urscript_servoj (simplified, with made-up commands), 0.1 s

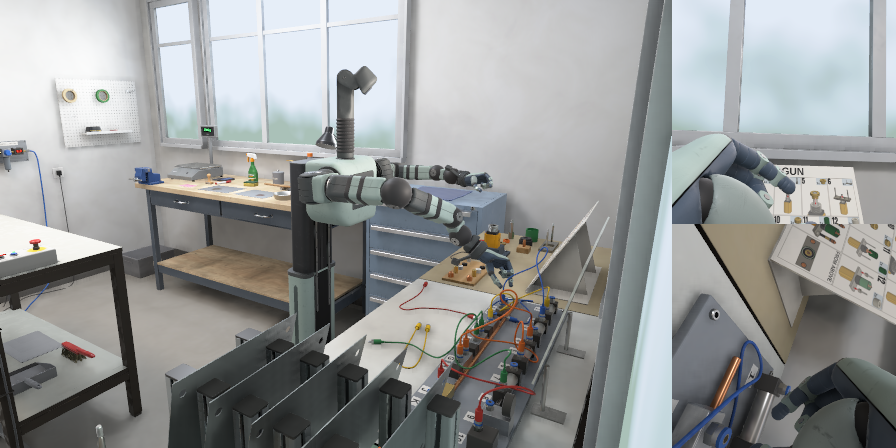R joints 95 4 61 75 36 37 -92, 646 0 89, 55 -43 -71, 61 79 -1, 13, tips 13 21 105, 13 58 105, 5 36 62, -8 34 55. L joints 108 115 74 122 9 -13 -45, 448 383 316, 55 -73 -41, -82 -36 -45, 16, tips 13 -19 104, 13 -60 105, 5 -36 62, -8 -33 56. Torso joints 787. Base. Camera 983 -1405 632, -55 80 -25, 82 57 -1
right: servoj([1.6580, 0.0767, 1.0628, 1.3173, 0.6262, 0.6435, -1.6094])
right: rq_move(213)
right: set_thumb([0.013, 0.021, 0.105])
right: set_index([0.013, 0.058, 0.105])
right: set_middle([0.005, 0.036, 0.062])
right: set_ring([-0.008, 0.034, 0.055])
left: servoj([1.8869, 2.0088, 1.2859, 2.1267, 0.1561, -0.2213, -0.7862])
left: rq_move(204)
left: set_thumb([0.013, -0.019, 0.104])
left: set_index([0.013, -0.060, 0.105])
left: set_middle([0.005, -0.036, 0.062])
left: set_ring([-0.008, -0.033, 0.056])
set_torso([0.787])
set_base([0.000, 0.000, 0.0000])

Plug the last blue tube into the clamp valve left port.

right: servoj([1.6831, 0.1171, 1.0156, 1.3256, 0.4682, 0.5048, -1.7487])
right: set_thumb([0.013, 0.020, 0.104])
left: servoj([1.8861, 2.0085, 1.2761, 2.1229, 0.1481, -0.2236, -0.7915])
left: rq_move(203)
left: set_middle([0.005, -0.037, 0.062])
set_torso([0.789])
set_base([0.000, 0.000, 0.0001])
